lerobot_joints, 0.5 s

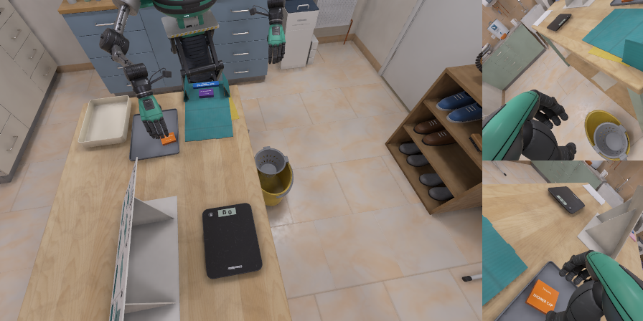R joints 54 36 -38 72 43 -66 16, 655 -285 957, 0 1 -100, 100 4 0, 58, tips 15 10 124, 21 83 125, 4 83 126, -13 84 122, -28 85 109. L joints 33 84 -36 124 69 -53 23, 441 281 997, 0 0 -100, -94 34 0, 36, tips 15 -21 124, 21 -72 125, 4 -72 125, -13 -73 122, -28 -75 110. Torso joints 316. Base. Camera 1352 -198 1657, -52 18 -83, 35 94 -2
{"right_j1.pos": 54.5, "right_j2.pos": 36.2, "right_j3.pos": -38.2, "right_j4.pos": 71.8, "right_j5.pos": 42.5, "right_j6.pos": -66.0, "right_j7.pos": 16.3, "right_grip.pos": 60, "right_thumb_x.pos": 15.0, "right_thumb_y.pos": 10.2, "right_thumb_z.pos": 124.4, "right_index_x.pos": 21.0, "right_index_y.pos": 82.8, "right_index_z.pos": 125.3, "right_middle_x.pos": 4.0, "right_middle_y.pos": 83.2, "right_middle_z.pos": 125.7, "right_ring_x.pos": -12.9, "right_ring_y.pos": 83.7, "right_ring_z.pos": 121.7, "right_little_x.pos": -27.9, "right_little_y.pos": 85.2, "right_little_z.pos": 109.3, "left_j1.pos": 33.4, "left_j2.pos": 83.8, "left_j3.pos": -36.5, "left_j4.pos": 124.5, "left_j5.pos": 68.5, "left_j6.pos": -53.1, "left_j7.pos": 22.7, "left_grip.pos": 38, "left_thumb_x.pos": 14.7, "left_thumb_y.pos": -21.1, "left_thumb_z.pos": 123.8, "left_index_x.pos": 21.5, "left_index_y.pos": -72.3, "left_index_z.pos": 125.4, "left_middle_x.pos": 3.8, "left_middle_y.pos": -72.1, "left_middle_z.pos": 125.0, "left_ring_x.pos": -12.6, "left_ring_y.pos": -72.9, "left_ring_z.pos": 121.7, "left_little_x.pos": -27.9, "left_little_y.pos": -75.1, "left_little_z.pos": 109.6, "t1.pos": 316.3, "forward.pos": 0.0, "left.pos": 0.0, "turn_left.pos": 0.0}

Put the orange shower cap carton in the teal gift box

{"right_j1.pos": 53.0, "right_j2.pos": 35.0, "right_j3.pos": -38.7, "right_j4.pos": 69.4, "right_j5.pos": 41.4, "right_j6.pos": -62.8, "right_j7.pos": 15.9, "right_grip.pos": 73, "right_thumb_x.pos": 14.9, "right_thumb_y.pos": 4.7, "right_thumb_z.pos": 124.4, "right_index_x.pos": 21.0, "right_index_y.pos": 88.8, "right_index_z.pos": 125.3, "right_middle_x.pos": 4.0, "right_middle_y.pos": 89.2, "right_middle_z.pos": 125.7, "right_ring_x.pos": -12.9, "right_ring_y.pos": 89.7, "right_ring_z.pos": 121.7, "right_little_x.pos": -26.9, "right_little_y.pos": 88.7, "right_little_z.pos": 109.3, "left_j1.pos": 33.4, "left_j2.pos": 83.7, "left_j3.pos": -36.5, "left_j4.pos": 124.4, "left_j5.pos": 68.5, "left_j6.pos": -53.1, "left_j7.pos": 22.7, "left_grip.pos": 38, "left_thumb_x.pos": 14.7, "left_thumb_y.pos": -20.9, "left_thumb_z.pos": 123.8, "left_index_x.pos": 21.4, "left_index_y.pos": -72.3, "left_index_z.pos": 125.4, "left_middle_x.pos": 3.8, "left_middle_y.pos": -72.2, "left_middle_z.pos": 125.0, "left_ring_x.pos": -12.6, "left_ring_y.pos": -73.0, "left_ring_z.pos": 121.7, "left_little_x.pos": -27.9, "left_little_y.pos": -75.2, "left_little_z.pos": 109.6, "t1.pos": 316.3, "forward.pos": 0.1, "left.pos": -0.1, "turn_left.pos": 0.0}
